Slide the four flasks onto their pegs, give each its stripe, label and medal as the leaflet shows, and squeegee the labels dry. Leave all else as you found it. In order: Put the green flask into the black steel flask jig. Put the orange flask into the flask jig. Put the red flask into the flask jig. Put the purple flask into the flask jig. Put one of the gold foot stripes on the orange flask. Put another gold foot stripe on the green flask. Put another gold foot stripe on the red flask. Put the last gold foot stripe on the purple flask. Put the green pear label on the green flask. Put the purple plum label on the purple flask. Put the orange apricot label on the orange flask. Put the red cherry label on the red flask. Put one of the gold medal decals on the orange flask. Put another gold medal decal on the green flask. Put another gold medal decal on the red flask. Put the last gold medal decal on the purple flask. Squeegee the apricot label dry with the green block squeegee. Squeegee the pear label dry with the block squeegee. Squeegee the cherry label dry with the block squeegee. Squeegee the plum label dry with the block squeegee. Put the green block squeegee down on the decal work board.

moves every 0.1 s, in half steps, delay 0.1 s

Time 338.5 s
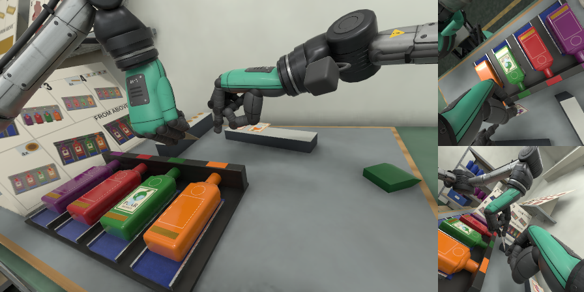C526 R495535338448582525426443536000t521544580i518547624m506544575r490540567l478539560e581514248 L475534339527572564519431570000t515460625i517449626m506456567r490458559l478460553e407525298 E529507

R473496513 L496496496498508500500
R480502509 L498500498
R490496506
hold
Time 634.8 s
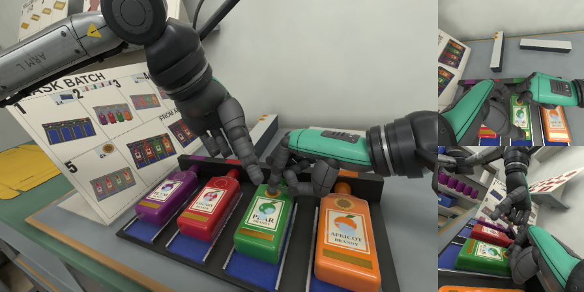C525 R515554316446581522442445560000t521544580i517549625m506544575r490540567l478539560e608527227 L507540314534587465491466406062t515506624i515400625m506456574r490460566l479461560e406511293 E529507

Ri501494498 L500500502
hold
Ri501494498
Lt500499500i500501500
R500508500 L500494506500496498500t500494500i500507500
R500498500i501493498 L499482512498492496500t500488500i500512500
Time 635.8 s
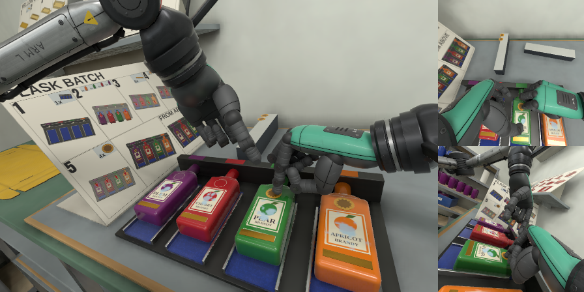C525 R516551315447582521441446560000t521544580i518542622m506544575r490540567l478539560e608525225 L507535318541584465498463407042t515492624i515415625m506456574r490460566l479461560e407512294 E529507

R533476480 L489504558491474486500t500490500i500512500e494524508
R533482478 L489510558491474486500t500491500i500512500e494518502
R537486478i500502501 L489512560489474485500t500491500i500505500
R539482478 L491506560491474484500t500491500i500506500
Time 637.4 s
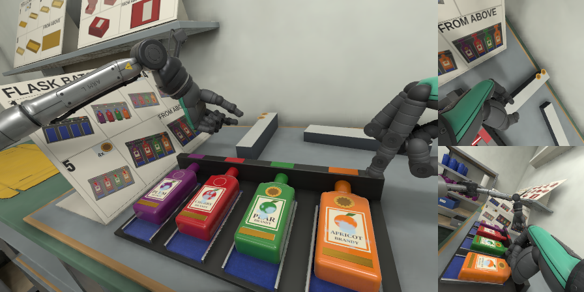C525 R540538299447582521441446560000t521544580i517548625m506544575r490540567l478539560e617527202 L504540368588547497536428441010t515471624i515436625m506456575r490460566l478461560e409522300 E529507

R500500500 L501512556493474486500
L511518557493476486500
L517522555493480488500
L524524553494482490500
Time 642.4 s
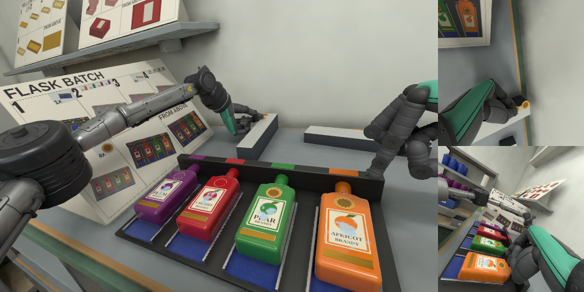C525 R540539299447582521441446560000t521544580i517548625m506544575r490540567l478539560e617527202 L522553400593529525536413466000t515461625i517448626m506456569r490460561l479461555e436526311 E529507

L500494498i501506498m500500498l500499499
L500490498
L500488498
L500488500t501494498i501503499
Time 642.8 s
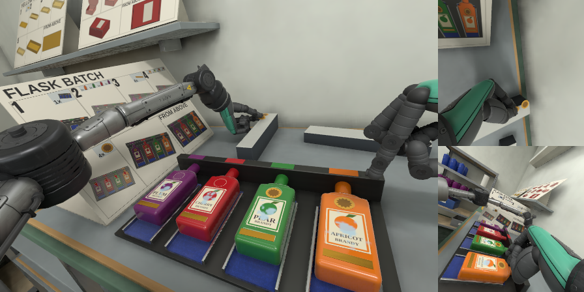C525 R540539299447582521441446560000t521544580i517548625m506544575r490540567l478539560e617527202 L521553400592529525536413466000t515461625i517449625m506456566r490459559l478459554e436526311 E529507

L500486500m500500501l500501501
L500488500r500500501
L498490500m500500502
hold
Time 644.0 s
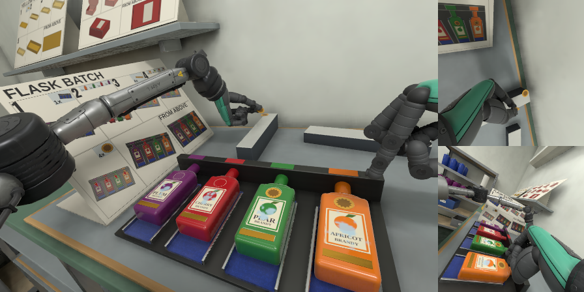C525 R540539299447582521441446560000t521544580i517548625m506544575r490540567l478539560e617528202 L520544392593532518537416461000t515461625i517450625m506456568r490459560l478460555e430522309 E529507

L481474429508520510500e449486476
L477480429507524514500e453490476
L479488437509528516500t502492497i500503499e461496478
L481496445509528516500t502491497m500500499r500500499e469500483
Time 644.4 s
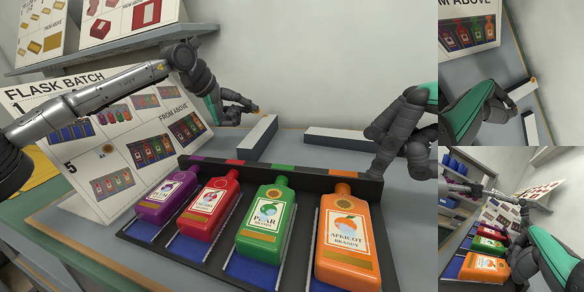C525 R540539299447582521441446560000t521544580i517548625m506544575r490540567l478539560e617528202 L515539377592539508537422450000t515461625i517450625m506456568r490459560l478460555e419520304 E529507

L484500453509528516500l501499499
L484496455511528515500
L482498451511528515500t501493498
L482498449509528516500
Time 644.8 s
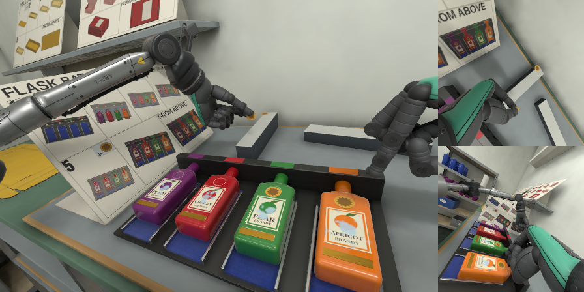C525 R540538299447582521441446560000t521544580i517548625m506544575r490540567l478539560e617527201 L510538365587549493534431436000t515461625i517450625m506456567r490459559l479459554e412520300 E529507

L484498451509528516500r500500501l500500501
L484498453509528516500
L484496453509528516500m500500501l500501501
L484496453511526515500
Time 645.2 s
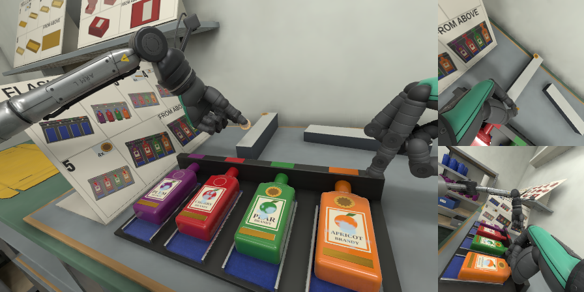C525 R540538299447582521441446560000t521544580i517548625m506544575r490540567l478539560e617527202 L505538354578560481527440424000t515461625i517450625m506456567r490459560l479459554e407521298 E529507

L484498451511526515500
L484498449509528516500e485496485
L484498449509528516500e485494485
L484498449509526516500
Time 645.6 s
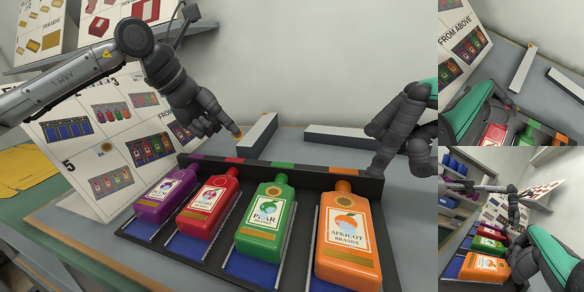C525 R540538299447582521441446560000t521544580i517548625m506544575r490540567l478539560e617527202 L501538343565570472517450415000t515461625i517450625m506456568r490459560l479460555e403521295 E529507

L486498449511526517500
L486502451509528514500
L486500457509526514500
L486504459507522514500
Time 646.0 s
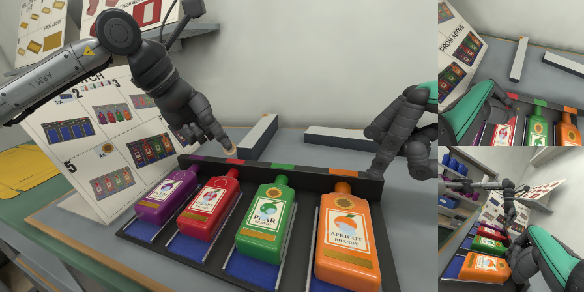C525 R540539299447582521441446561000t521544580i517548625m506544575r490540567l478539560e617528202 L497539333551579467505459409000t515461625i517450625m506456568r490459560l479460555e400522293 E529507

L486510461508520510500
L486514465506518508500
L487516471504514508500
L491516478504510506500
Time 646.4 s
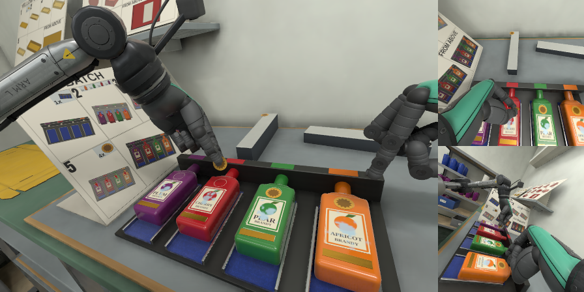C525 R540539299447582521441446560000t521544580i517548625m506544575r490540567l478539560e617528202 L493541324539585465494465407000t515461625i517450625m506456568r490459560l479460555e397523291 E529507

L495510488
L498502496500502502500
hold
hold
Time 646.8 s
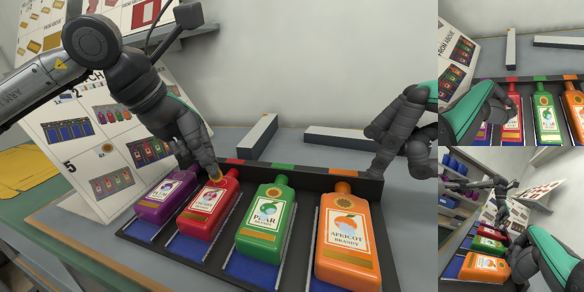C525 R540539299447582521441446560000t521544580i517548625m506544575r490540567l478539560e617528202 L491544321534587465490466406000t515461625i517450625m506456568r490459560l479460555e396525290 E529507

hold
Lt501495499i500502500
L500500498t500498500i500501500
Lt500501500i500499500
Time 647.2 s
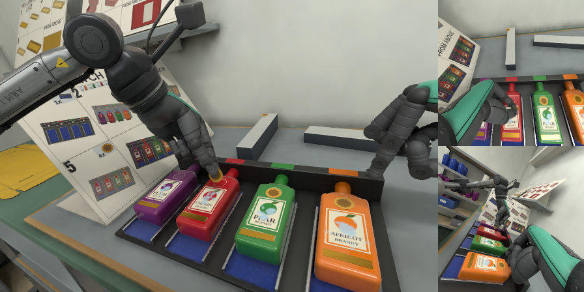C525 R540539299447582521441446560000t521544580i517548625m506544575r490540567l478539560e617528202 L492544321534587465490466406000t515460625i517449626m506456568r490459560l479460555e396525290 E529507

L500500496500498500500t500502500
L498500496t500503499i500499500
L498500496t500503500i499498501
Lt500506500i499493501m500500501r500500501l500500501
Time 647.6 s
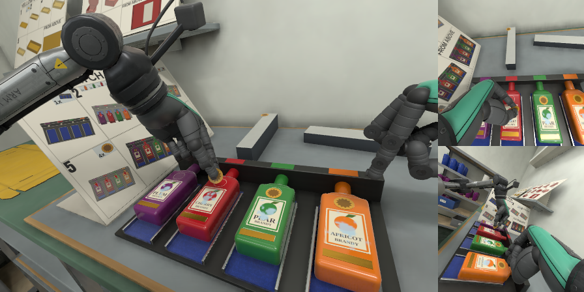C525 R540539299447582521441446560000t521544580i517548625m506544575r490540567l478539560e617528202 L491544321534587465491466406000t515463624i517448626m506456568r490459560l479460555e396525290 E529507

L500500496t500510500i498486500m500500503r500500502l500500502
L500502496t500514500i498478499m500500504r500501504
L500502496t500516500i499481499m500500502l500500502
Lt500517500i500484499m500500502r500501503l500500502
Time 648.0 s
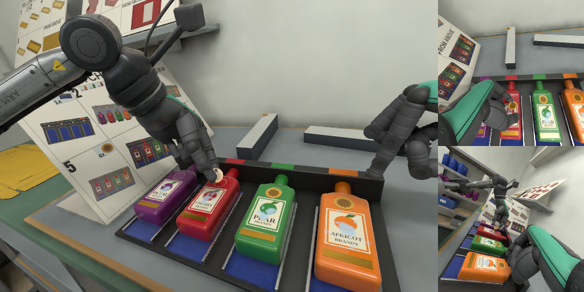C525 R540539299447582521441446560000t521544580i517548625m506544575r490540567l478539560e617528202 L491544320534587465491466406016t515475625i515431626m506456571r490460563l478460557e396525290 E529507

L500500496t500518500i500487500m500500502
Lt500519500i500485500l501501502
Lt500518500i500484500m500500502r500500501
Lt500511500m500500501
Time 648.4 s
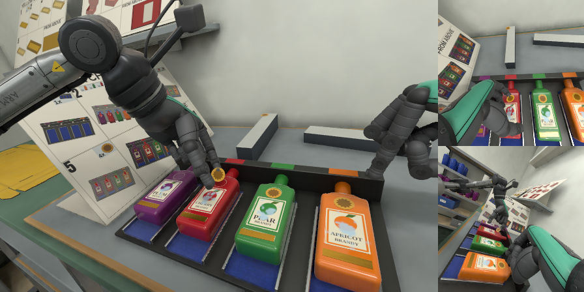C525 R540539299447582521441446560000t521544580i517548625m506544575r490540567l478539560e617528202 L491545319534587465491466406048t514497625i515412626m506456573r490460565l479461559e396525290 E529507

Lt500503499
hold
hold
hold
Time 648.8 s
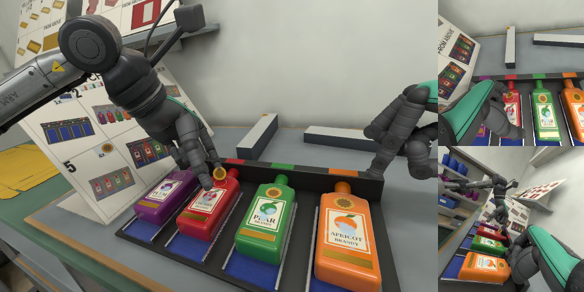C525 R540539299447582521441446560000t521544580i517548625m506544575r490540567l478539560e617528202 L491544320534587465491466406058t515503624i515404625m506456574r490460566l479461560e396525290 E529507

hold
hold
hold
hold
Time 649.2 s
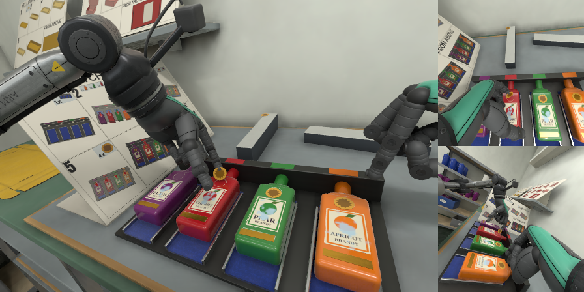C525 R540539299447582521441446560000t521544580i517548625m506544575r490540567l478539560e617528202 L491544320534587465491466406058t515503624i515404625m506456574r490460566l479461560e396525290 E529507

hold
hold
hold
hold
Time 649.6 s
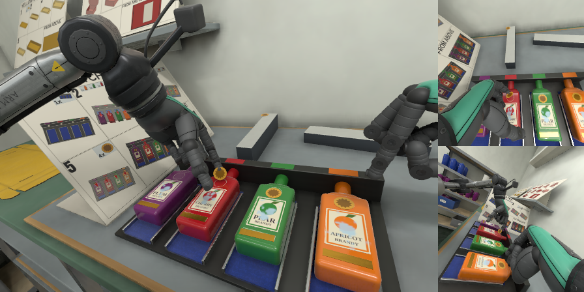C525 R540539299447582521441446560000t521544580i517548625m506544575r490540567l478539560e617528202 L491544320534587465491466406058t515503624i515404625m506456574r490460566l479461560e396525290 E529507

hold
hold
hold
hold
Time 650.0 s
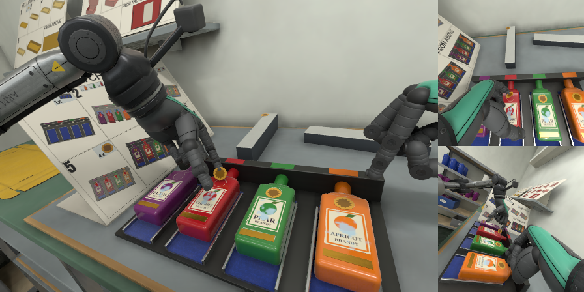C525 R540539299447582521441446560000t521544580i517548625m506544575r490540567l478539560e617528202 L491544320534587465491466406058t515503624i515404625m506456574r490460566l479461560e396525290 E529507

hold
hold
hold
hold
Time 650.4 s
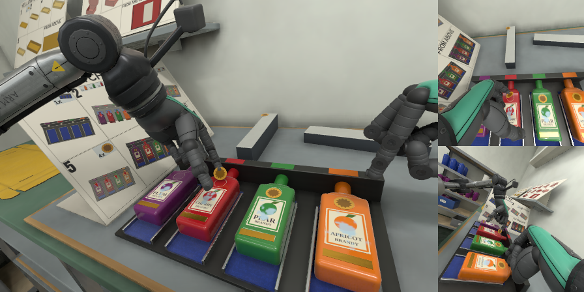C525 R540539299447582521441446560000t521544580i517548625m506544575r490540567l478539560e617528202 L491544320534587465491466406058t515503624i515404625m506456574r490460566l479461560e396525290 E529507

hold
hold
hold
hold
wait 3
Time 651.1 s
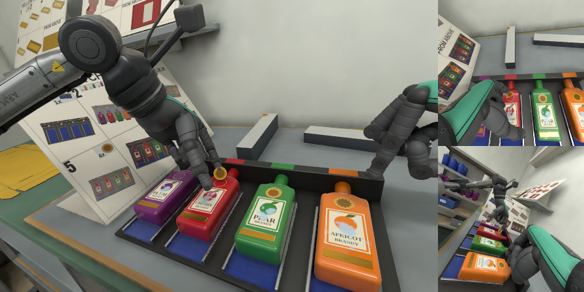C525 R540539299447582521441446560000t521544580i517548625m506544575r490540567l478539560e617528202 L491544320534587465491466406058t515503624i515404625m506456574r490460566l479461560e396525290 E529507

hold
hold
hold
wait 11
R486500507 L498500498
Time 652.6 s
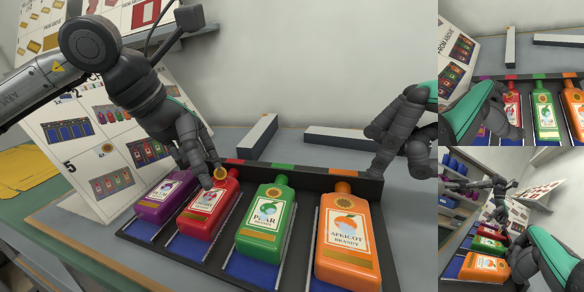C525 R540539299447582521441446560000t521544580i517548625m506544575r490540567l478539560e617528202 L491544320534587465491466406058t515503624i515404625m506456574r490460566l479461560e396525290 E529507

R469502517502498502500 L498502496
R455504524502496502500 L498502496
R447504530502496502500 L500504494
R436504535502496502500 L500504494
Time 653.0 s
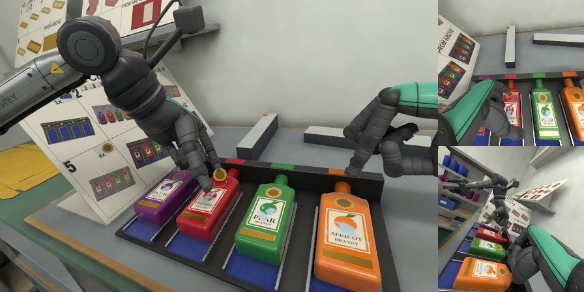C525 R535539302446581521441445559000t521544580i517548625m506544575r490540567l478539560e615527207 L491545319534587465491466406058t515503624i515404625m506456574r490460566l479461560e395525290 E529507

R430504539504496504500 L498502496
R428506539504496504500 L498504500
R430506537504496504500 L498506504
R432508539 L498506506
